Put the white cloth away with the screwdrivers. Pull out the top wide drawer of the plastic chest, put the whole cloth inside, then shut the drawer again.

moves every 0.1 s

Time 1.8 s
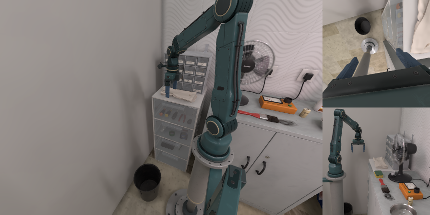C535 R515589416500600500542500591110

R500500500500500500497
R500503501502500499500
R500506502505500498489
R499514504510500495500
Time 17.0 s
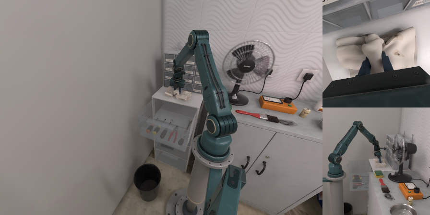C534 R534622477511596526591501458029

R500496498499500500504
R499487496
R497475492500500500504
R494464487
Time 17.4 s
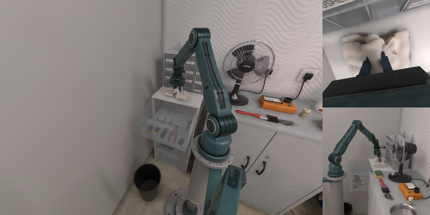C535 R533617475511596525591500458026

R491457479499500500504
R487458469497500500500
R483464461496499501500
R480474455495499502500
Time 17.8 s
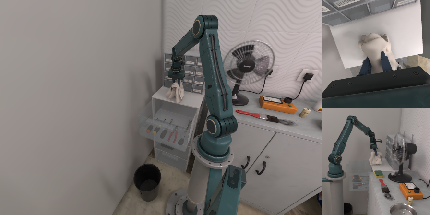C535 R528600463511597523591500458026

R478485450494500503500
R477496447493500503500
R477502447492500503500
R479505452493500504500
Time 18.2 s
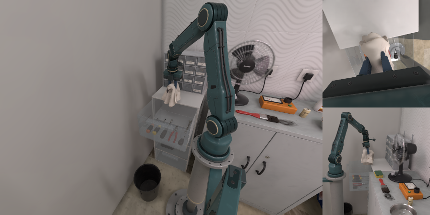C535 R519597442507599514591500458026

R482505459494500503500
R487504470495500502500
R491502480496500502500
R495501489
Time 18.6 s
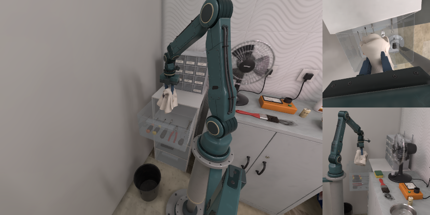C535 R513598428503600507591500458025

hold
hold
R500500500
hold
hold
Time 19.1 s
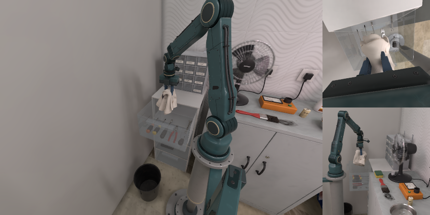C535 R513599427503600507591500458025

hold
hold
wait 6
R500505500499500500490
R500512500
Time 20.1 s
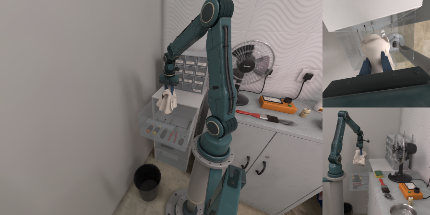C534 R513599427503600506591500458025

R500525500499500500500
R500536500499500501500
R500546500498500501490
R500551500498500501490
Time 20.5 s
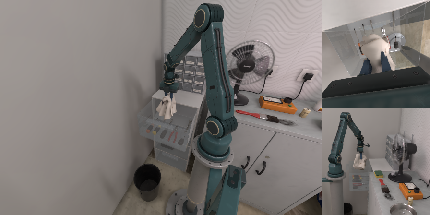C534 R513613427502600504591500458023

R500553499499500501490
R500552500
R500551500
R500550500
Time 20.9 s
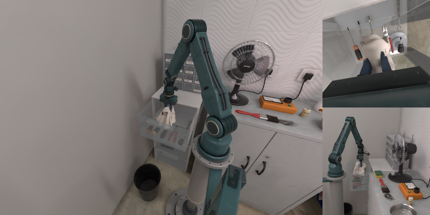C535 R513635427501600503591500458023

R501548500
R501544500
R500537500
R499528500500500500540
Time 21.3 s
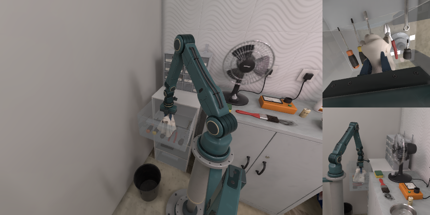C535 R513654427501600503591500458023

R500519500500500500540
R500511500500500500540
R500505500500500500540
R500502500500500500527
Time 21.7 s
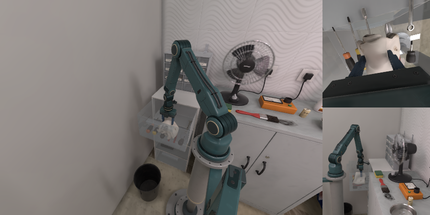C535 R513660427502600503591500458063

hold
hold
hold
hold
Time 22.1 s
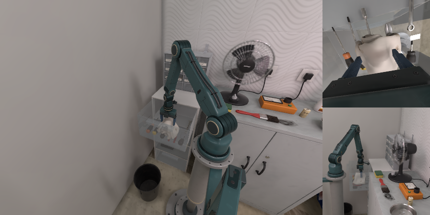C535 R513660427502600503591500458088

hold
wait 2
R500493500
R500485500
R500471500
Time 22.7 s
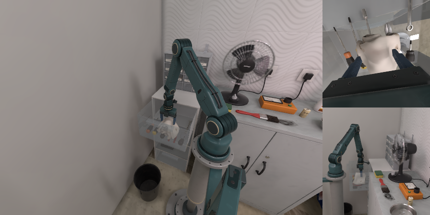C535 R513657427501600503591500458088

R500460500
R500447500
R500441499
R498442495
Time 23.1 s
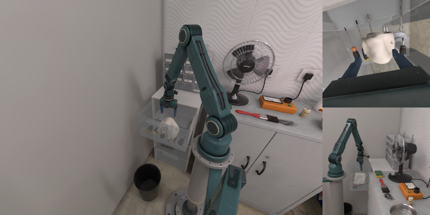C535 R513636427501600504591500458088

R494450488501499499500
R488465474503499498500
R481480460505500497500
R476492450506500497500
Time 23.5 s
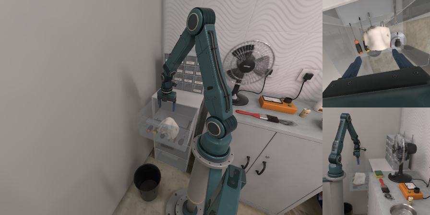C535 R508621417504600508591500458088

R473498444507500497500
R474500443507500497500
R475501444507500497500
R478505453507500497500
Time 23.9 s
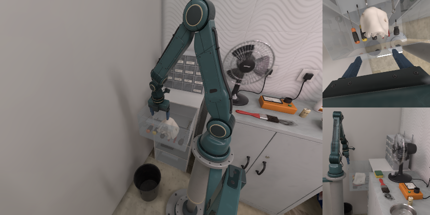C534 R498620394508598518591500458088

R482512462506500497500
R489522477505500497500
R496531491504500498500
R500530499503500498500
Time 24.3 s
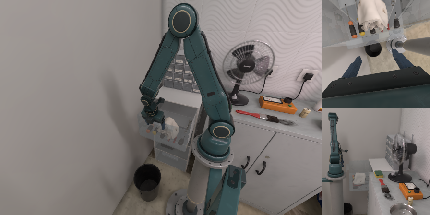C534 R493629383512596526591500458088

R501521502502500499500
R500510502
hold
R500500500
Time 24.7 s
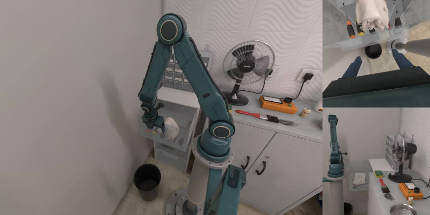C535 R493634384513595528591500458088

hold
hold
R502500504
R504500509
R507500515
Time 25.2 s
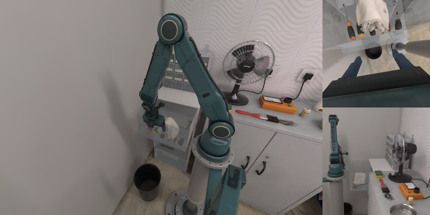C535 R494634386513595528591500458088

R509500519
R512500525
R515500532
R519500541
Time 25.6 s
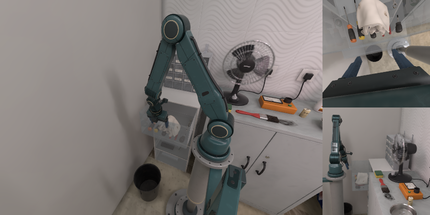C534 R499634397513595527591500458088

R522500549
R525500553
R525500554
R525500554
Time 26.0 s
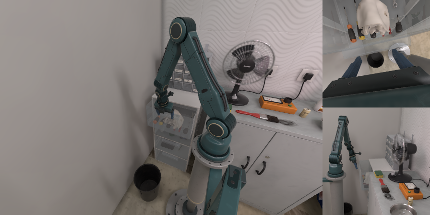C534 R509634419513595527591500458088

R524500552
R522499548
R520499543
R515499532
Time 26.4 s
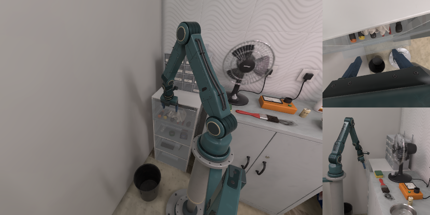C535 R518634438513595527591500458088

R510499522
R506500514
R504500509
R503500507
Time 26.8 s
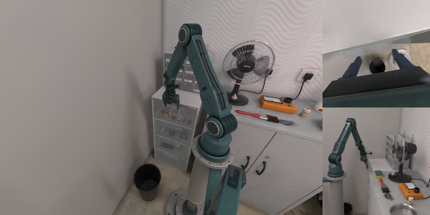C535 R520634443513595528591500458088

R502500506
hold
R501499504
hold
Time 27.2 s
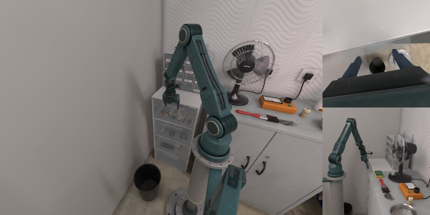C534 R520634444513596527591500458088

hold
R499498498502500500503
R495496491502500500511
R489490477
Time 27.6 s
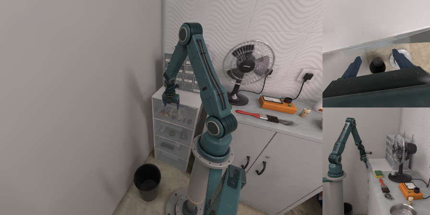C535 R519633441513595528591500458099

R484483466500500499515
R482470460
R481460460500500500504
R484458464
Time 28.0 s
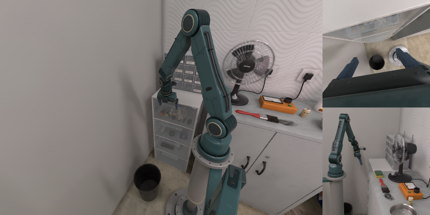C535 R512620425513595529591500458109

R486463470
R491474480
R494484488
R498493494
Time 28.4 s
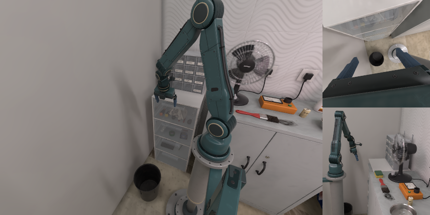C535 R508610418513595529591500458109

R499498498
hold
hold
hold
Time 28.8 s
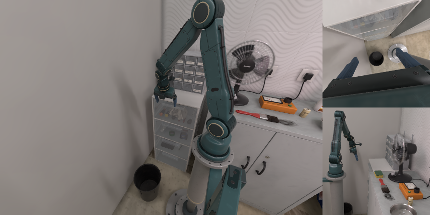C535 R508610418513595528591500458109

hold
hold
hold
hold
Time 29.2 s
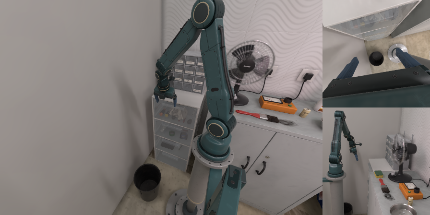C535 R508610418513595528591500458109

done
